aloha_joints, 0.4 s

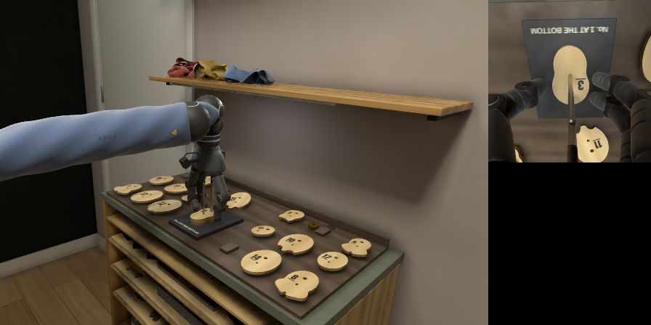R joints 33 7 19 65 -31 -98 -59, 907 -442 57, 2 0 -100, 34 94 1, 60, tips 0 -42 177, 15 40 178, -15 40 178. Torso joints 946. Base. Camera 195 -949 441, 84 47 -28, 50 -86 4
[0.579, 0.121, 0.325, 1.134, -0.537, -1.713, -1.035, 0.39, 0.000, -0.042, 0.177, 0.015, 0.040, 0.178, -0.015, 0.040, 0.178, 0.946, 0.000, 0.000, 0.000]

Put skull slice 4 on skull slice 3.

[0.615, 0.080, 0.385, 1.243, -0.553, -1.861, -1.061, 0.40, 0.000, -0.043, 0.176, 0.015, 0.040, 0.178, -0.015, 0.041, 0.178, 0.946, 0.000, 0.000, 0.000]
